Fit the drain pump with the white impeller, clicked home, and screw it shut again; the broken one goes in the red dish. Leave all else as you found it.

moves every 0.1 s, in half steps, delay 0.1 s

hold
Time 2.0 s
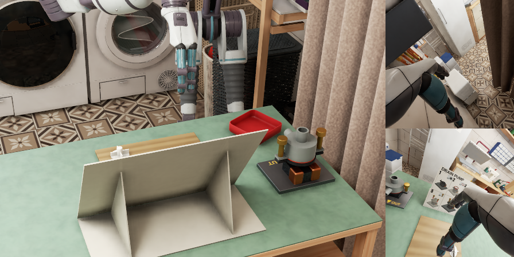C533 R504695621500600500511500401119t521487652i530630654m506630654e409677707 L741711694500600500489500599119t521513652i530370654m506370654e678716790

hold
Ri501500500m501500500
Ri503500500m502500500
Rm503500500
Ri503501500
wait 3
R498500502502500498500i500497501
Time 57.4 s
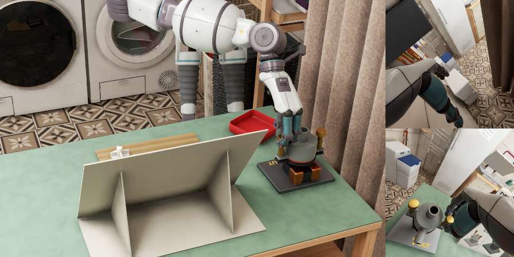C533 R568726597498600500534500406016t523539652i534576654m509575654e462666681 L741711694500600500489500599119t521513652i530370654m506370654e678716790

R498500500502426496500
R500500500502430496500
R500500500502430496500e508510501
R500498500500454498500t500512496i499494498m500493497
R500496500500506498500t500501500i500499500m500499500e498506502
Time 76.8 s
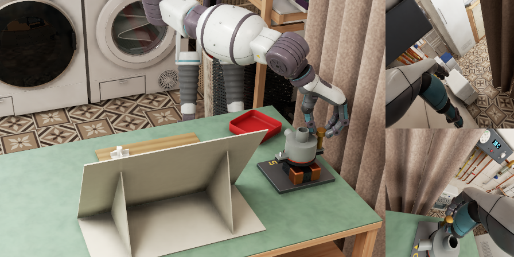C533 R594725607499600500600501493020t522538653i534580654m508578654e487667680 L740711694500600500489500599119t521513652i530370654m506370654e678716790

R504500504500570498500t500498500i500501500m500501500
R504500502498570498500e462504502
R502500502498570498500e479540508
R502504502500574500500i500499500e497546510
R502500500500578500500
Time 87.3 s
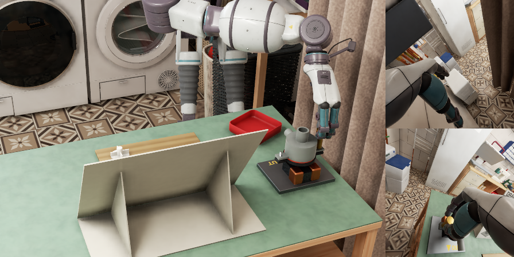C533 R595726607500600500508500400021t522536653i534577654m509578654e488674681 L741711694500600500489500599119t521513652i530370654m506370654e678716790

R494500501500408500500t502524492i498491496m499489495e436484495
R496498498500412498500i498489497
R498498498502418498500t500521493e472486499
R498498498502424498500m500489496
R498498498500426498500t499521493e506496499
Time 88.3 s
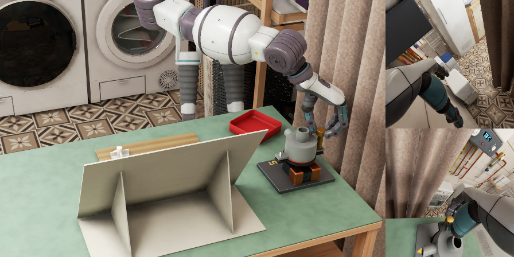C533 R595726607500600499599500490016t523540652i533576654m509577654e482671680 L741711694500600500489500599119t521513652i530370654m506370654e678716790

R500500496502434500500t498517494i499492497m500491496
R500496496502478500500t499506498i500497499m500496499
R500494498500532502500t500499500i499500500m500501500e454500495
R498492498500564502500i499501500
R498492500500572500500i499501500
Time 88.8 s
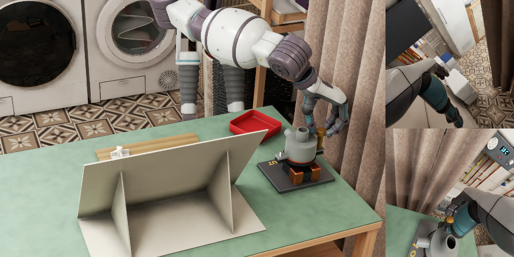C533 R595726607499600500600501506020t523537653i534577654m509578654e493670681 L741711694500600500489500599119t521513652i530370654m506370654e678716790

R500496502500574498500t500500499i500500499m500501500
R502500502498572498500t500499500i500501500m500502500
R500500502498572498500t500498500i500501500m500502500e457512503
R500500500498572498500e477524506
R500502500500574498500
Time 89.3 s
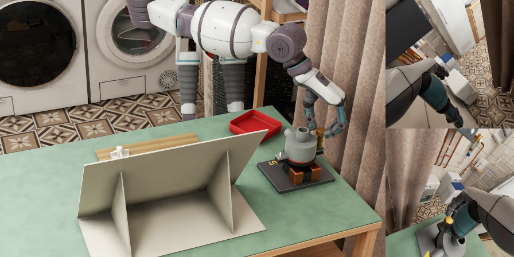C533 R595725607500600500584500445024t523536652i533580654m509580654e476670680 L741711694500600500489500599119t521513652i530370654m506370654e678716790

R502498500498574500500t500501500
R502498500498580502500t500501500
R504500502500590502500i500499500
R504504502500592502500t498500501i500497500m500497500e564500501
R504506500498584502500t498498501i500495500m500496500
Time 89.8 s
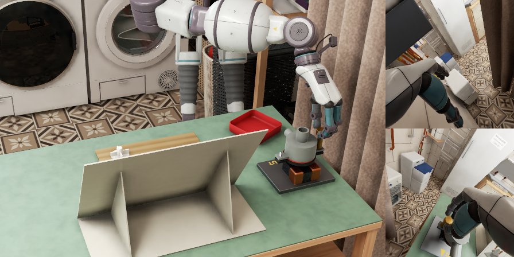C533 R595725607501600501527501404024t523536652i533580655m509581654e480673681 L741711694500600500489500599119t521513652i530370654m506370654e678716790

R502506500498550504500m500496500
R500506502500494504500t500504499i500498499m500499499
R496502502500444504500t501514497i499495498m500495498e456494497
R496500502500416502500t502523493i499491497m500491496
R496498500500408500500t502524492i498488496m499489495e438482495
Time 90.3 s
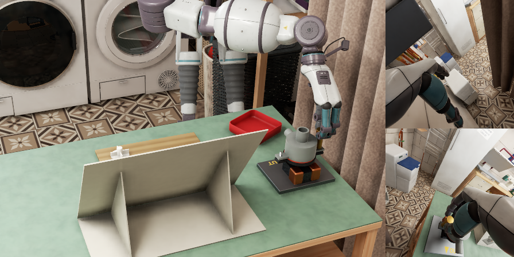C533 R595726607499600500522500403018t522538653i534576654m509577654e485673681 L741711694500600500489500599119t521513652i530370654m506370654e678716790

R496500498500412498500t501523492i498487496m499488495
R498500498502420498500e470488497
R498500498502424498500m500489496
R498500498502426498500e506496499
R498498498502428498500
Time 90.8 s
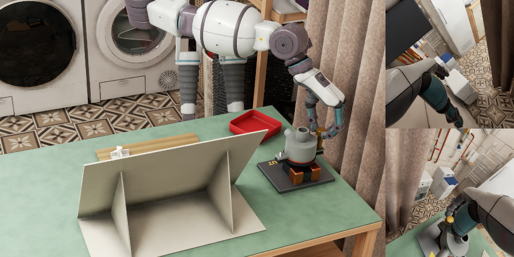C533 R595726607499600499582500442016t522539653i534576654m508576654e475670680 L741711694500600500489500599119t521513652i530370654m506370654e678716790

R498500496502428498500
R498500496502426500500e558504502
R498500498500426500500
R500500496500426500500
R500500496502430500500
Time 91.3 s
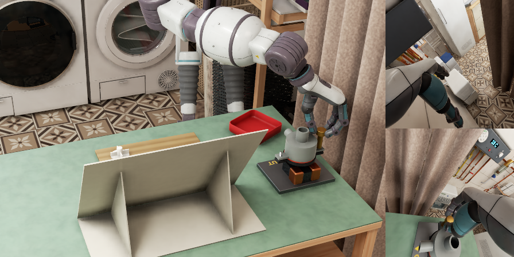C533 R594726607500600499600500502016t522540653i534576654m509577654e486671680 L741711694500600500489500599119t521513652i530370654m506370654e678716790

R502500498502452502500
hold
hold
hold
R500496498500528500500t500518495i498490497m500492497e452506495
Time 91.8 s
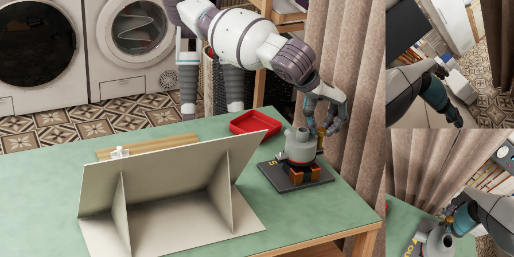C533 R595726607500600500596500529016t523540653i534576654m509576654e502668681 L741711694500600500489500599119t521513652i530370654m506370654e678716790

R500494498500556500500t500507498i499496499m500497499
R500492498498572498500t500501500i500501500m500501500
R500492498498574498500t500500499
R500494500498574498500t500500499i500501500m500501500e424488496
R502498502500572498500m500501500
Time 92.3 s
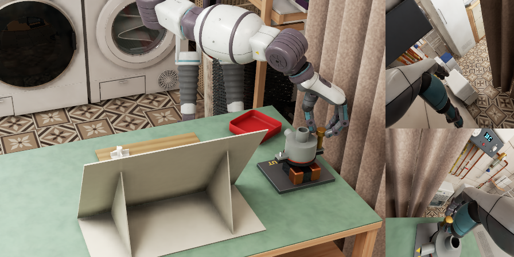C533 R595725606499600500598501479020t523537653i534578655m509577654e484670680 L740711694500600500489500599119t521513652i530370654m506370654e678716790

R502500504500570498500t500498500i500502500m500503500e461518504
R500502502500570498500
R500504500498574498500e493522505
R502494498496576500500
R504498504498582502500i499501499m500501500
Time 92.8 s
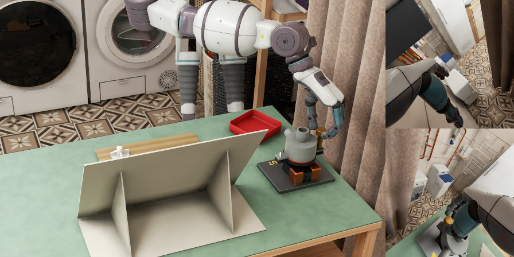C533 R595725607501600500565500424025t522535653i534580655m509580654e476672681 L741711694500600500489500599119t521513652i530370654m506370654e678716790

R504504504500590502500
R504504502500590502500t499502501i499495500m500498501e563502499
R504508500500582502500t499504501i500497501m500496501
R500508500i500497500
R498504500498488504500m500499500
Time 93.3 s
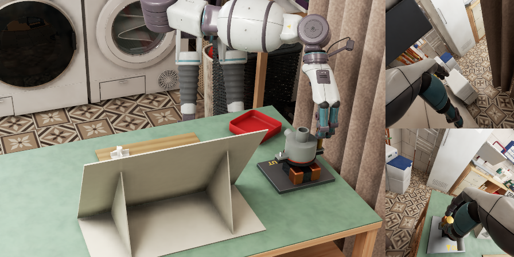C533 R595726607502600501499501400021t522537654i534577655m509579655e487673681 L741711694500600500489500599119t521513652i530370654m506370654e678716790

R496500500498440504500t501509497i499495498m500495497e450494497
R494502501500414502500t502519494i499491498m500491496
R496500500502408500500t502525491i499489497m499488495e440482495
R498498498502412498500i498489496
R498498498502420498500t500524492i498488496m499487495e474488499
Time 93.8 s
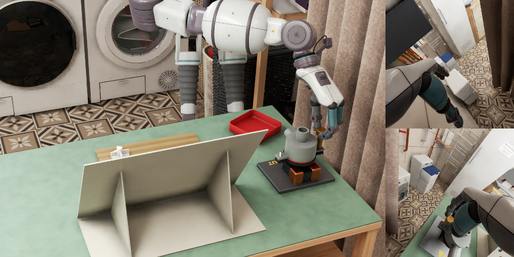C533 R595726607499600500547500412017t523540653i534575654m509578654e479672680 L740711694500600500489500599119t521513652i530370654m506370654e678716790

R496498498502424498500m500488495
R498498496500426498500e506492499
R498498496500428498500
R498498496502428498500t499523492i498490497m499489496
R498500496502426498500t499522493m499490496
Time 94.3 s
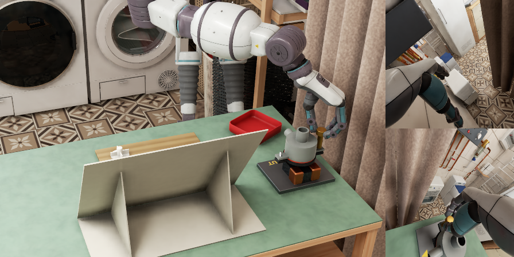C533 R595726607499600499592500460016t524539653i534575654m509577654e477670680 L741711694500600500489500599119t521513652i530370654m506370654e678716790

R500500496502426500500
R501500494502426500500t498520493i498491497
R503498494502436500500t499515495i499493497m500493497
R502496496500484500500t499505498i500498499m500498499e528484499
R502492496500536502500t499500500i500501500m500501500
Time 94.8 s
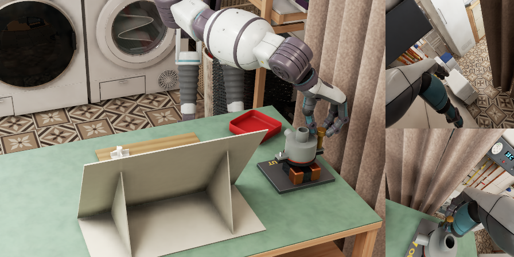C533 R595726607500600500597500523017t524539653i534575654m509577654e497670681 L741711694500600500489500599119t521513652i530370654m506370654e678716790

R498492498500566500500t499501500
R498494500500572498500t500501500i499501500m500502500
R500498502498572498500t500500499m500502500e422492495
R502498502498572498500t500498499i499501499m500503500e440490497
R502500502500572498500t501497499i500502499m500503500e461516504
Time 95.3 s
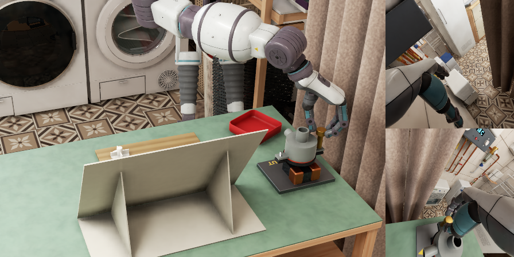C533 R595725607499600500594501467022t523536653i534578655m509579654e481669680 L740711694500600500489500599119t521513652i530370654m506370654e678716790

R500502502500572498500m500502500e481528506
R500504502500574500500t501499500i500501500
R502496500498574500500t499500501i500501501
R502498502498580502500t498500501i500501501
R502504502498590502500
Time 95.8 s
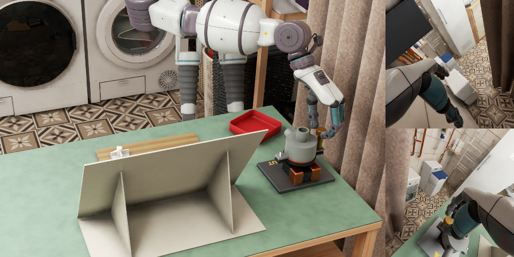C533 R595725607501600501555500416027t524534653i534581654m509581654e476672681 L741711694500600500489500599119t521513652i530370654m506370654e678716790

R504504500498592502500t498502500i500498500m500497500e564500501
R504508500500584502500t499505500i500495500m500496500
R502506500500546504500t499505500i500495500m500496500
R500506502500488504500t500500499i500496500m500496500
R496502500500438504500t501506498i499498499m500498499e450496497
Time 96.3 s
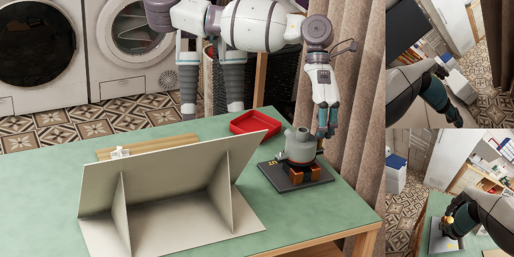C533 R596726607501600500498500400020t521537654i534576655m509578654e489673681 L741711694500600500489500599119t521513652i530370654m506370654e678716790

R494502499500410502500t502516495i499495498m500493497e432490495
R496500500500406500500t502525492i498491496m500490495e436480495
R498498500500412498500i498489496
R498498498502420498500i498488496m499490496
R498498498502424498500
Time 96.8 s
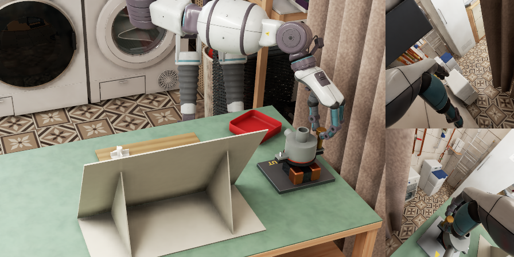C533 R595726607499600499566500425017t523539652i534576654m509577654e476670680 L741711694500600500489500599119t521513652i530370654m506370654e678716790

R498500498502426498500t500523493e508496499
R498498498502428498500
R498498496502428498500
R500500496502426498500
R500500496502426500500
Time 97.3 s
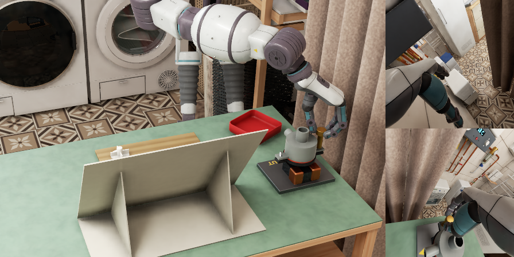C533 R594726607500600499598500479016t523540653i534576654m508576654e480671680 L741711694500600500489500599119t521513652i530370654m506370654e678716790

R500498496502426500500e600478503
R500498496502440500500t499515495i498491497m500493497
R502496498500490500500t500504499i500497499m500498499
R502492498500540500500t500499500i500501500m500501500
R498492500500566500500
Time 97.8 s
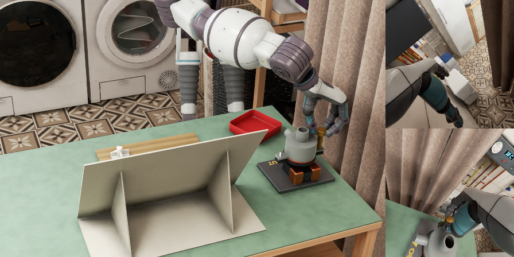C533 R595726607500600500599500515018t523538653i534577654m508576654e496669681 L741711694500600500489500599119t521513652i530370654m506370654e678716790

R498494500500572498500t500501500m500501500e414496495
R500498502500574498500t500500499i499500500m500502500
R502500504500572498500t500498500i500502500m500503500e444494500
R502502504500570498500e465522506
R500502502498572500500t500498500m500501500e483526506
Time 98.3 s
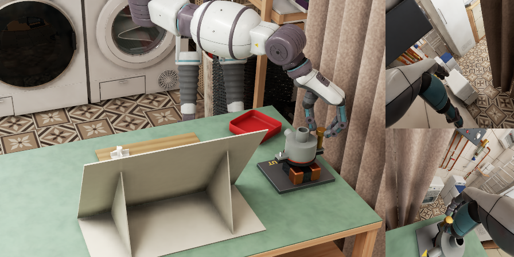C533 R595725607500600501589501454023t523536653i534580655m508580654e478668680 L741711694500600500489500599119t521513652i530370654m506370654e678716790

R500502500498574500500t500499500
R504496500498576500500
R504498500500582500500t499499500i499500500m501501500
R504502502500590502500i499499500m501501501
R502504500498590502500t499503500i500496500m501498501e564500501
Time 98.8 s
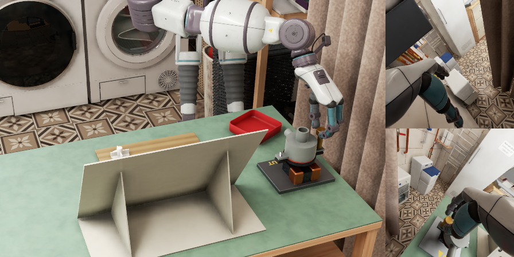C533 R595725607501600501540500408026t523535653i534581655m508581654e478672681 L741711694500600500489500599119t521513652i530370654m506370654e678716790

R504508500498582504500t499504500i500495500m500496500
R502508500500540504500i500495500m500495500
R500506502500482504500t500502499i500499499m500499499
R494502499500434504500t501510497i499496498m500495497e444494496
R494502499500410502500t502519494i499492497m499491496e432486495
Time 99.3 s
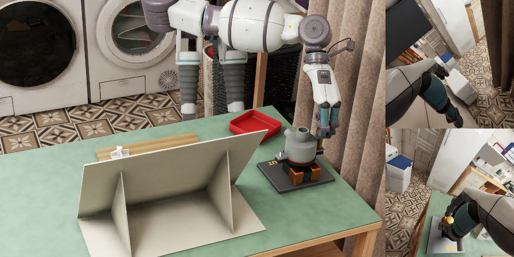C533 R595726607500600500511500401020t522537653i534576654m509578654e487673681 L741711694500600500489500599119t521513652i530370654m506370654e678716790

R494500497500408500500t502523493i498490497m499489496e440478493
R496498498500416498500t501522493m499490496
R498498498502422498500t500522493i498489497
R498500496502426498500t499522493i498488496
R498500496502428498500e510496499
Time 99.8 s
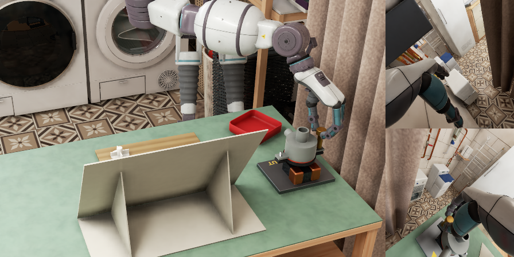C533 R595726607499600499575500434016t523539652i534576654m508576653e476670680 L741711694500600500489500599119t521513652i530370654m506370654e678716790

R496500498502428498500
R498500496502428498500
R498500496502426498500
R498500496502426500500
R500500496500426500500
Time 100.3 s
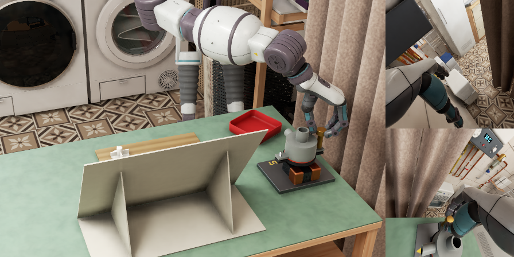C533 R594726607500600500600500492016t523540653i534576654m508576653e483671680 L741711694500600500489500599119t521513652i530370654m506370654e678716790

R500500496500434500500
R500500498500458502500t498521493
hold
R500500498502496502500
hold
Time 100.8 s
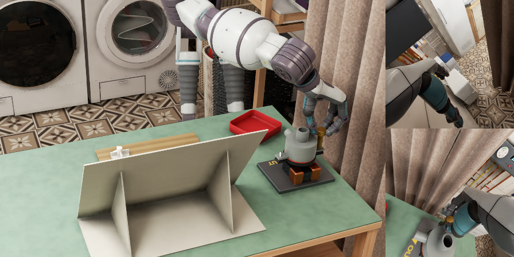C533 R594726607500600500596500529016t523540653i534576654m508576653e501668682 L741711694500600500489500599119t521513652i530370654m506370654e678716790

hold
R502496498500524500500t498515495i499491497m500493497e453504493
R502494498500550500500t499504499i500498499m500498499
R498492498498566498500t500501500i500501500m500501500
R500492498498572498500t501500500i499501500m500501500
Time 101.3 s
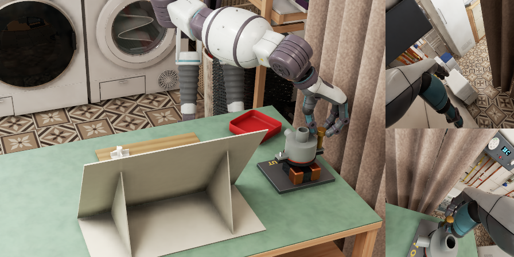C533 R595726607499600500600501508018t522538653i534576654m508577653e494669681 L741711694500600500489500599119t521513652i530370654m506370654e678716790

R500494502500574498500t501500500i499501500m500501500e420492497
R502500504500572498500t500499500m500502500
R502500502498570498500t500498499i500501499m500502500e457510503
R502502502498572498500e477528508
R502502502500574498500i500501500
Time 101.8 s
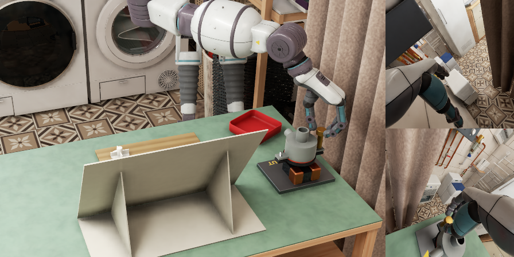C533 R595725607499600500585501447023t522536653i534579654m508579653e477669680 L741711694500600500489500599119t521513652i530370654m506370654e678716790

R502498500498578500500
R502500500498582500500
R504504502498580502500t499501501i500499500m501499501
R504506500500572502500t499502501i500497500m501497501
R504506500
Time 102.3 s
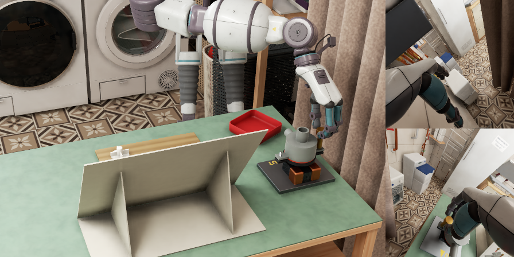C533 R595725607501600500538500407024t522536652i534580654m508579654e479672681 L741711694500600500489500599119t521513652i530370654m506370654e678716790

R502506500498490502500t500499500i500497500m500496500e496494498
R498504500498448502500t501504499i499500500m500498499
R494502499500424502500t501514497i499496499m500494498
R496500500502418500500t502523493i499492497m499491496e464486496
R498498500502420498500t501524492i499489496m499489495
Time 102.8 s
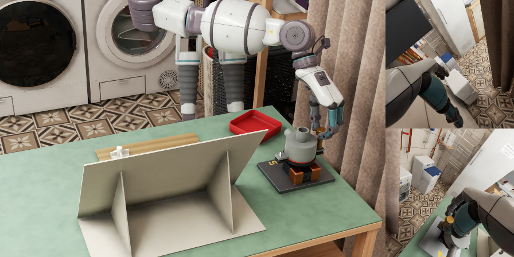C533 R595726607499600500556500417018t522538653i533577654m509576654e478672681 L740711694500600500489500599119t521513652i530370654m506370654e678716790

R498498498500426498500t501524492i498488496m499488495
R500498498500428498500e510494499
R500498498502430498500
R500498496502428498500
R500500496502426500500
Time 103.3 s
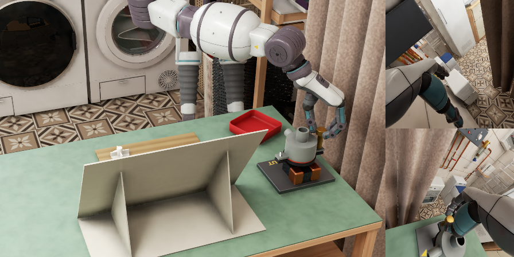C533 R594726607500600499594500467016t522540653i533577654m508575654e478670680 L741711694500600500489500599119t521513652i530370654m506370654e678716790

R500498496500426500500
R500498498502430500500
R500498498502438500500t500518494i499490497m500491496
R502496498502480500500t500507498i500496499m500497499e536480500
R502492500500528502500t500499500i499500500m500501500
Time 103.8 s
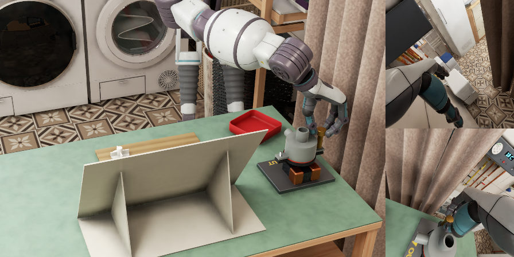C533 R595726607501600500597500524017t523539653i534577654m508575654e497669681 L741711694500600500489500599119t521513652i530370654m506370654e678716790

R500492500500560502500i499501500
R498492500500572498500t500500499i499501500m500501500
R500496502500574498500i500501500m500501500
R502500504500572498500t500498500i500501500m500502500
R502500504498570498500i500501499e456504501
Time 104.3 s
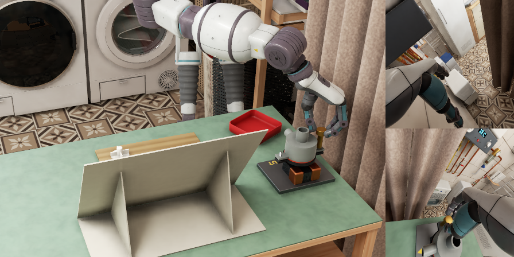C533 R594725607499600500596501470021t523537652i533580655m508577654e482669680 L740711694500600500489500599119t521513652i530370654m506370654e678716790

R502500502498570498500e473522505
R500500500498572500500i500500499m500501500
R502502502500578500500i500500501m500503500
R504498500498582500500t499499500i500500501
R504502502498580500500t499502501m501497501
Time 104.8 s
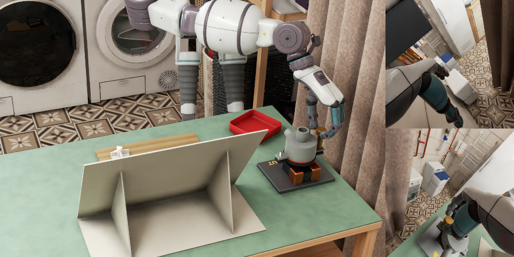C533 R595724607501600501558500418025t522535653i533581654m508580654e476671680 L740711694500600500489500599119t521513652i530370654m506370654e678716790

R502506502498574502500t499504500i500497500m501496500
R502506500500546502500i500495500m501495500
R502504500500494504500t500501500m500497500e502492498
R498504500500450504500t501504499i500499499m500498499e470490499
R496500498500426502500t501514496i499496498m499493497
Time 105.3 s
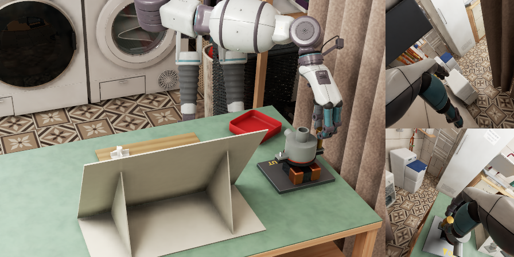C533 R595726607500600500530500405021t522536653i533577655m509577655e482672681 L741711694500600500489500599119t521513652i530370654m506370654e678716790

R498500500500420498500t502523493i499492497m499490495e464488498
R498500498500422498500t501525491i499489496m499489495
R498498498500424498500t501524492
R500500498502426498500i498489497e508496499
R500498498502430498500m500489496
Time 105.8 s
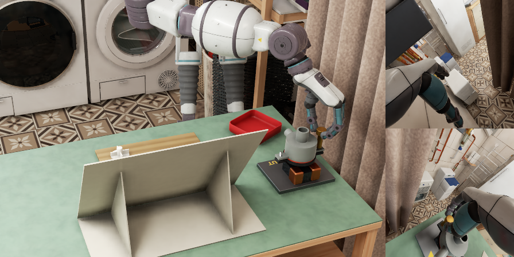C533 R594726607499600499583500444016t522540653i534577654m508576654e475670680 L741711694500600500489500599119t521513652i530370654m506370654e678716790

R500498498502430498500
R500500498502428500500
R502500498502426500500e582494501
R502500498502428500500
R500500498500434500500t500520494i498490497m499491496
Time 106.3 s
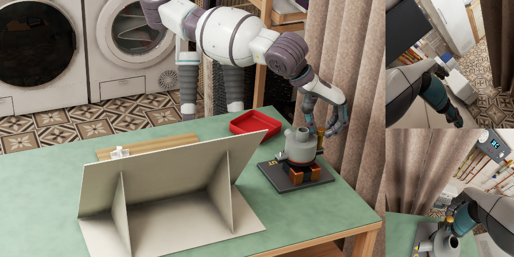C533 R594726607500600500600500504016t523540653i534577654m509576654e487671680 L741711694500600500489500599119t521513652i530370654m506370654e678716790

R500498500500474500500t500508498i499496499m500496499
R502494500502524502500t500499500i500500499m501500500
R500494500502558502500i500501500m500501500e420506495
R498494500500570500500i500501500m500501500
R498496502498574498500t500501499i500501500m500501499
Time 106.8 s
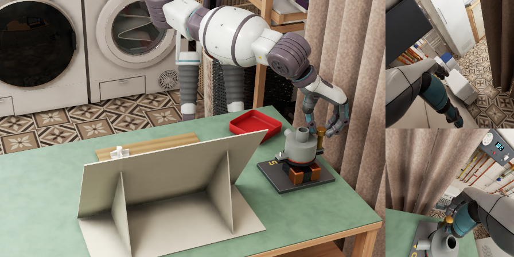C533 R595725606499600500600501498021t522537653i534579654m509577654e490670680 L741711694500600500489500599119t521513652i530370654m506370654e678716790

R502500504498572498500t500499500i500502500m500503500
R502502504500570498500t500498500e454504501
R502500502500570498500t500498500m500502500e473522505
R500502502498574498500i499500500
R502500502498576500500m500502500
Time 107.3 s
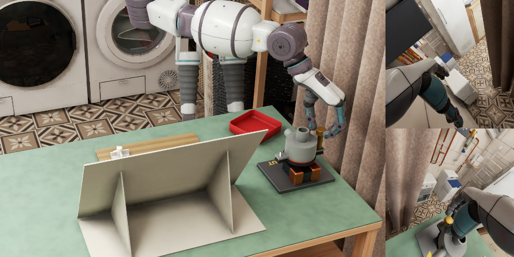C533 R595725607500600501579500439025t522535653i534581654m509580654e476670680 L741711694500600500489500599119t521513652i530370654m506370654e678716790

R502496500498580502500
R502500500500582502500t499502500i500498500m500498500
R504508500498576502500t499504500i501496500m500496500
R502508500498550502500m500496500
R500506500498500502500t500498500i500496500m500496500e502496500
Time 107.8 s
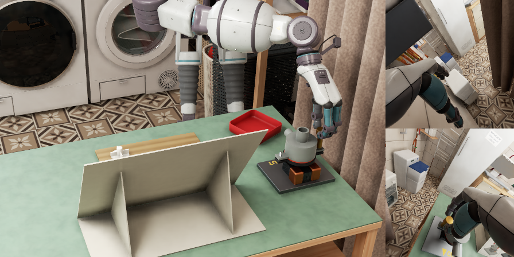C533 R595725607501600500523500403022t521536653i534578654m509578654e481672681 L741711694500600500489500599119t521513652i530370654m506370654e678716790

R496504500500454502500t501506499m500497499e472490499
R496502500500426502500t502516496i499494498m500493497
R496502500500418500500t502526492i498491496m499491495e464490496
R498500498500420500500i498489496m499491496
R498500498502426498500t501523492i498487496m499489496e492494497
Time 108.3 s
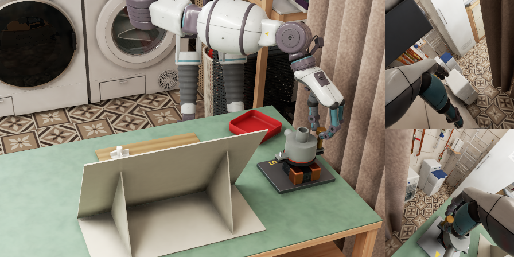C533 R595726607499600499559500420017t522539653i534577654m509577654e476671681 L740711694500600500489500599119t521513652i530370654m506370654e678716790

R500500498502428498500e508496499
R500500498502428498500
R500500498500428498500e540504500
R500500498502428500500
R500498496502426500500
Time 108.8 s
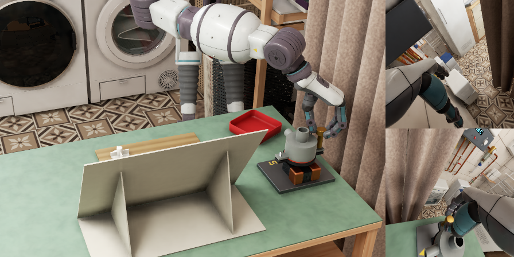C533 R594726607500600499597500477016t523540653i534577654m508576654e479670680 L741711694500600500489500599119t521513652i530370654m506370654e678716790

R502498496502428500500
R502500498500432500500
R502500498500452500500
Rt499523492
hold
